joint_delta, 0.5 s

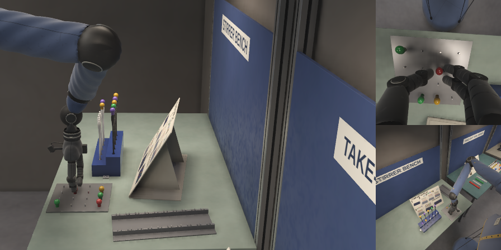R joints 87 40 -126 125 -59 -23 97, 500 -202 47, 0 0 -100, 29 96 0, 20, tips 0 -22 176, 15 21 178, -15 21 178. Torso joints 911. Base. Camera 268 -1819 866, 36 87 -34, 93 -37 3

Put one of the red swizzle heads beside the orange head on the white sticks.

R464512534490481485486491t500503500i500495500m500496500 B500500500
